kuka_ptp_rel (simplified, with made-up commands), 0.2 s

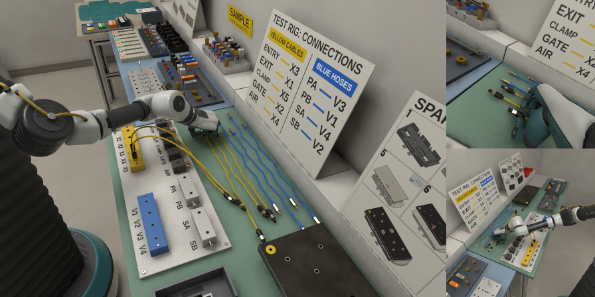R joints -4 46 76 27 -37 51, 428 -591 856, 22 13 -97, 71 -70 7, 9, tips 18 30 106, 18 64 108, 6 43 74, -10 40 66, -21 39 59. Torso joints 446. Base. Camera -312 -964 1480, 71 29 -64, 38 -92 0

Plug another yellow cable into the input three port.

PTP_REL {A1 0.77, A2 -0.44, A3 -1.05, A4 0.23, A5 0.27, A6 -0.99}
GRIP(9.7)
